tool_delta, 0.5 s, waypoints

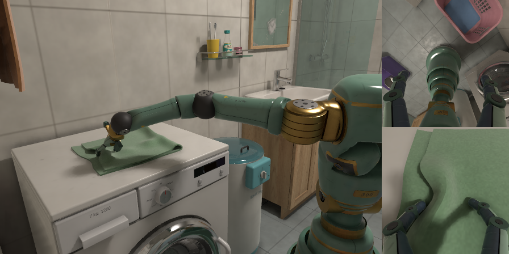R -295 339 824, -51 71 49, 69 0 72, 51, tips 0 -29 96, 0 33 97. L 416 247 324, 0 100 0, -100 0 7, 83, tips 0 50 96, 0 -49 97. Camera 1204, -1 30 95, 100 3 0

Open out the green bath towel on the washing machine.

R499500501501501499449t500528495i500467494 L501500500
